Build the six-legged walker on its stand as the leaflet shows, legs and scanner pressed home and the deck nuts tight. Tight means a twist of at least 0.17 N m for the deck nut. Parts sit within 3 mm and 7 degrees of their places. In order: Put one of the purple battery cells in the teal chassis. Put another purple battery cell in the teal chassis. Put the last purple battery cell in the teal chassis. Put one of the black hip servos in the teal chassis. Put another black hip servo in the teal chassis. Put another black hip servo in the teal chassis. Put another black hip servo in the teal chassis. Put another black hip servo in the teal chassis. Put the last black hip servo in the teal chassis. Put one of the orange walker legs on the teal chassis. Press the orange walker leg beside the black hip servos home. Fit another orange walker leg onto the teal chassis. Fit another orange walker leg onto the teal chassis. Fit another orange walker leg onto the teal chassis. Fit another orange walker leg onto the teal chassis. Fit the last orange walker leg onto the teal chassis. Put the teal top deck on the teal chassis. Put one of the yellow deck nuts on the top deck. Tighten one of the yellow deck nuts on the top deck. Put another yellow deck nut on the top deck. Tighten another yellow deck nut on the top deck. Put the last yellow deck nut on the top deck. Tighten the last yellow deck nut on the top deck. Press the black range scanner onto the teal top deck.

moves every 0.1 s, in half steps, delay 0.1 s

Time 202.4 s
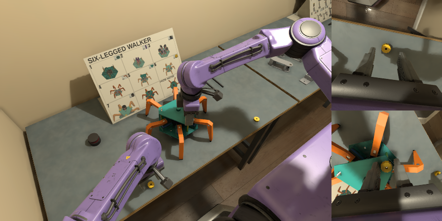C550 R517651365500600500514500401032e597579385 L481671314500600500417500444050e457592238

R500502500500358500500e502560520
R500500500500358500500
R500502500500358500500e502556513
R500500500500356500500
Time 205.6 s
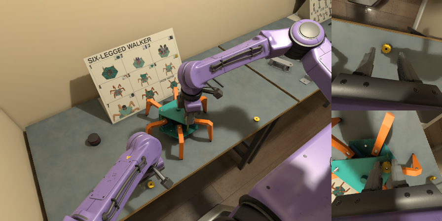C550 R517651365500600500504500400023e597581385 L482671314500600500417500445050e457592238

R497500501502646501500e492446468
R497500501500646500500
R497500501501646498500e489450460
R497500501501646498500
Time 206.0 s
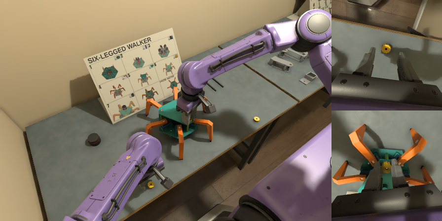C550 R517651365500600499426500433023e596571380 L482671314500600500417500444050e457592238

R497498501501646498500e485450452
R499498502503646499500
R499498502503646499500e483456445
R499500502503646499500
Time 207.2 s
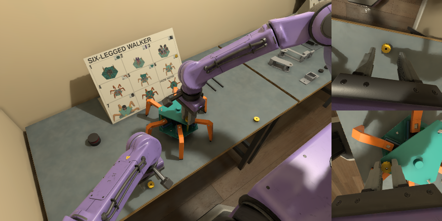C550 R517651365500600499440501580026e590554359 L482671314500600500417500444050e457592238

R502500501500484500500
R503502499500444500500
R503502499500402500500
R501500498500370500500e515532554
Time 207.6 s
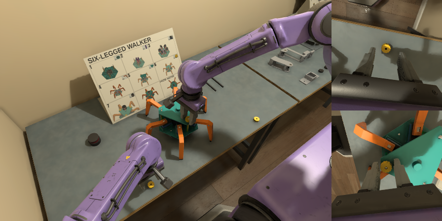C550 R517651365500600500426500568032e590555360 L481671314500600500417500444050e457592238

R500500500500360500500
R499500502500356500500e517544559
R500500500500356500500
R500500500500356500500e516550552
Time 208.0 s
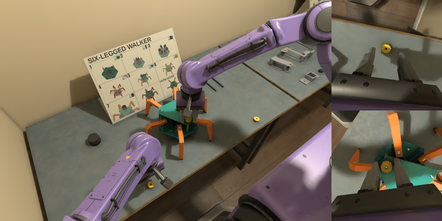C550 R517651365500600500401500490032e593561370 L482671314500600500417500444050e457592238

R500500500500358500500
R500500500500358500500e511556546
R500500500500358500500
R500500500500356500500e508556537
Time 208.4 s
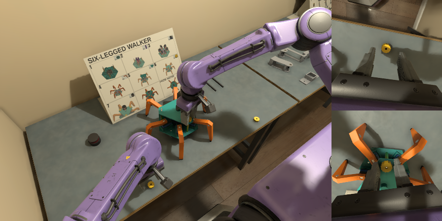C550 R517651365500600500443500418032e595569378 L482671314500600500417500444050e457592238

R500500500500356500500
R500500500500356500500e506556530
R500500500500358500500
R500502500500358500500e504560525
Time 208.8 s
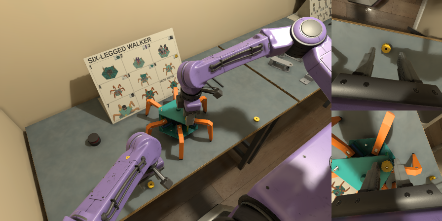C550 R517650365500600500526500403032e597579384 L481671314500600500417500444050e457592238

R500502500500356500500
R500502500500356500500e502560518
R500500500500356500500
R501500498500358500500e500554511
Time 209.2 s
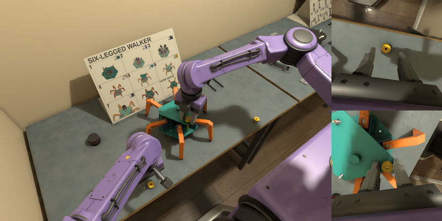C550 R517651365500600500591500458032e597588388 L482671314500600500417500444050e457592238

R500500500500358500500
R500500500500356500500e498554506
R500500500500356500500
R500500500499356502500e497558503
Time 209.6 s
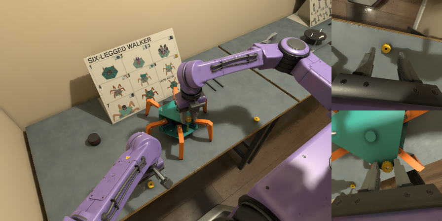C550 R517651365500600500591500542032e597597389 L482671314500600500417500444050e457593238

R500500500500364500500
R500500500500406500500
R500502500500452500500
hold
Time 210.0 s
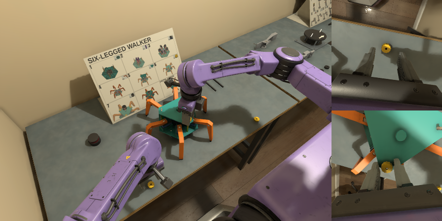C550 R517651365500600500541500591032e596606389 L482671314500600500417500444050e457592238

hold
hold
R502498501500504500477
R502498501500514500500e502500501
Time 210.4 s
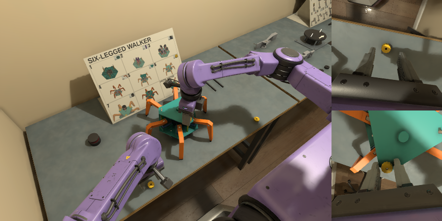C550 R517651365500600499539500592027e596606389 L482671314500600500417500444050e457592238

R500498500500554500500
R500498500500600500500e504468501
R500498500500632500500
R501498498500644500500e504450499
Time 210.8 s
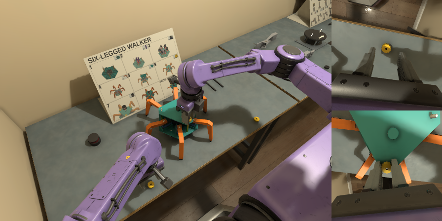C550 R517651365500600499570501572023e597604390 L482671314500600500417500444050e457592238

R501498498501646498500
R501498498501646498500e501444492
R500498500501646498500e500444489
R500498500501646498500
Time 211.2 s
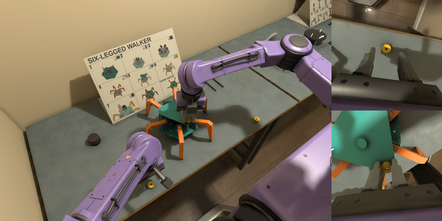C550 R517651365500600500600500492023e597594389 L482671315500600500417500445050e457592238

R498498499501646498500e497444484
R498498499501646498500
R498498499501646498500e495448479
R498498499501648498500
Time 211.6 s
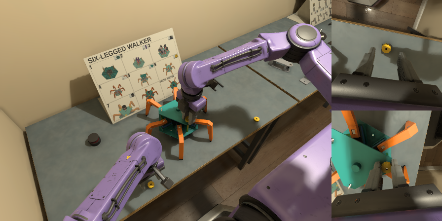C550 R517651365500600500558500418023e597585387 L482671314500600500417500445050e457592238

R497498501500648500500e494448475
R497498501500646500500
R497498501500646500500e492450469
R497498501500646500500
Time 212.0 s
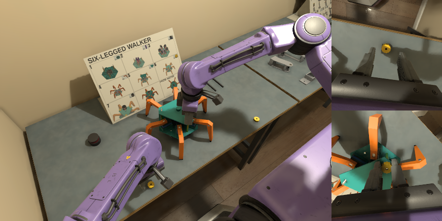C550 R517651365500600500473500404023e596575382 L482671314500600500417500444050e457592238

R497498503500646500500e489450460
R497498503500646500500
R497498503500646500500e488452451
R497498503503646499500
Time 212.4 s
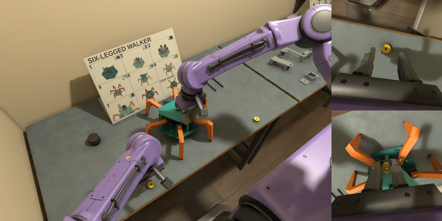C550 R517651365500600499408500460023e595566376 L482671314500600500417500444050e457592238

R497498503503646499500e483456445
R499498504503646499500
R499498504503646499500e481462438
R499498502501638498500
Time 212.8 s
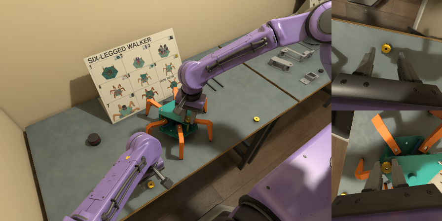C550 R517651365500600499411500545023e592558366 L482671314500600500417500444050e457592238

R501498503501598498500
R501498503
R501498503503516499500
hold
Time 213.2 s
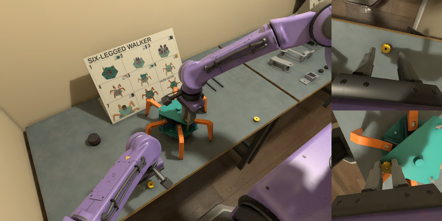C550 R517651365499600499447500585023e589554358 L481671314500600500417500444050e457592238

hold
R501498503501494498510
R501498503501484498509
R502500501500444500500e509512529
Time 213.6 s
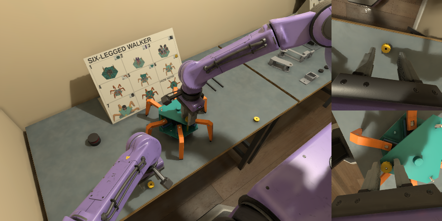C550 R517651365500600499447500585032e589554357 L481671314500600500417500444050e457592238

R501500498500402500500
R501500498500370500500e519532560
R500500500500358500500
R500500500500356500500e519544562
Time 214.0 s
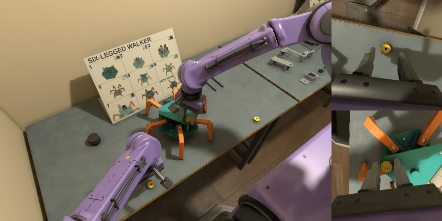C550 R517651365500600499409501542032e591557364 L482671314500600500417500444050e457592238

R500500500500356500500
R500500500500356500500e515548554
R500500500500358500500
R500500500500358500500e513552547
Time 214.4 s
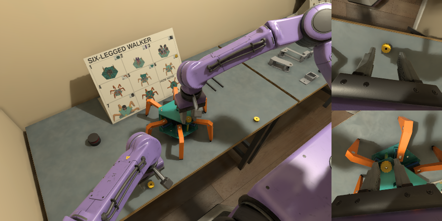C550 R517651365500600500410500457032e594564373 L482671314500600500417500444050e457592238

R500500500500358500500
R500502500500356500500e509558539
R500502500500356500500
R502500501500356500500e508554531
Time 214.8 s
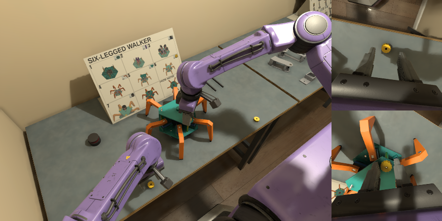C550 R517651365500600500474500403032e596573381 L482671314500600500417500444050e457592238

R502500501500358500500
R500500500500358500500e504558525
R500500500500356500500
R500500500500356500500e502556518
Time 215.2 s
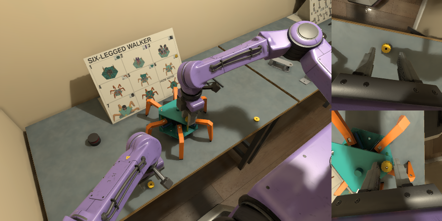C550 R517651365500600500557500418032e597582386 L482671314500600500417500444050e457592238

R500500500500356500500e501558515
R500502500500358500500
R500500500500358500500e499556510
R500502500500358500500
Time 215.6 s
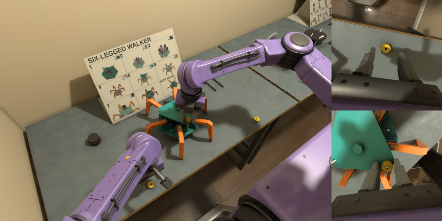C550 R517651365500600500599500490032e597592389 L482671314500600500417500444050e457592238

R500500500500356500500e499552504
R500500500500356500500
R500500500500364500500e497552501
R500498500500404500500
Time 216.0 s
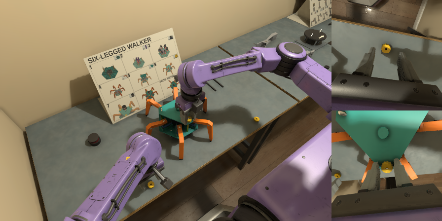C550 R517651365500600500572500569032e597601390 L482671314500600500417500444050e457593238

hold
hold
R500500500500498500500
hold
